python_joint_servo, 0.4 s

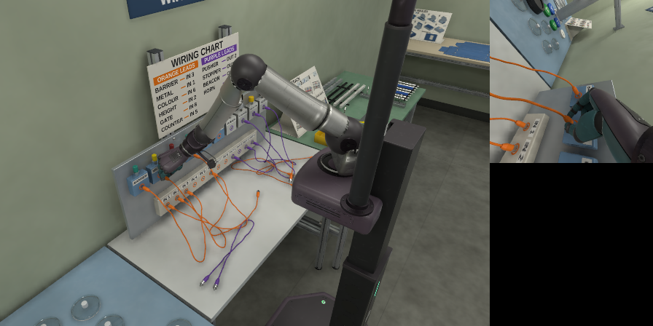R joints -35 56 -25 95 -60 -41 9, 620 249 240, 53 -1 -85, 15 99 7, 1, tips 13 36 124, 16 58 125, 7 45 63, -10 43 56, -22 42 51. Torso joints 931. Base. Camera -252 930 1055, 49 -66 -58, -81 -59 0
arm.servo_j([-0.618, 0.970, -0.438, 1.659, -1.040, -0.714, 0.160])
arm.gripper.move(0.001)
arm.move_thumb(0.013, 0.036, 0.124)
arm.move_index(0.016, 0.058, 0.125)
arm.move_middle(0.007, 0.045, 0.063)
arm.move_ring(-0.010, 0.043, 0.056)
arm.move_little(-0.022, 0.042, 0.051)
torso.move(0.931)
base.move(0.000, 0.000, 0.000)

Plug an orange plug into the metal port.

arm.servo_j([-0.598, 0.975, -0.435, 1.616, -1.107, -0.706, 0.229])
arm.gripper.move(0.000)
arm.move_thumb(0.016, 0.065, 0.110)
arm.move_index(0.022, 0.030, 0.110)
arm.move_ring(-0.010, 0.044, 0.055)
arm.move_little(-0.021, 0.042, 0.051)
